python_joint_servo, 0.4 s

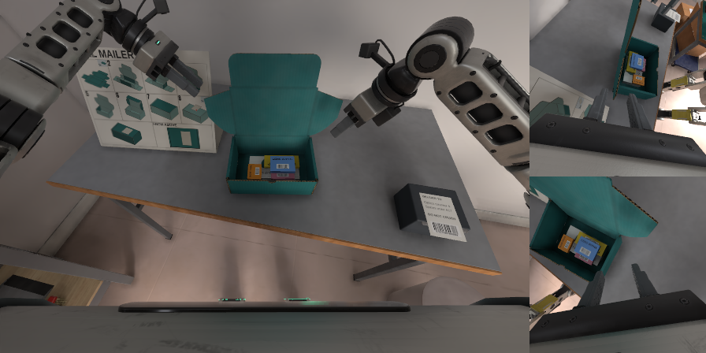R joints 49 47 -40 112 66 -92 9, 469 -192 202, 29 25 -93, 63 -78 -1, 49. L joints 73 30 -53 51 103 -94 -71, 575 176 240, -6 -67 -74, -100 1 7, 35. Torso joints 459. Base. Head 0 56. Camera 111 0 520, 56 0 -83, 0 -100 0
right.servo_j([0.849, 0.817, -0.706, 1.957, 1.154, -1.608, 0.161])
right.gripper.move(0.049)
left.servo_j([1.280, 0.532, -0.932, 0.882, 1.792, -1.634, -1.239])
left.gripper.move(0.035)
torso.move(0.459)
base.move(0.000, 0.000, 0.000)
head.move(-0.002, 0.978)

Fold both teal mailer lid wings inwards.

right.servo_j([0.868, 0.846, -0.636, 1.797, 1.337, -1.535, -0.251])
right.gripper.move(0.043)
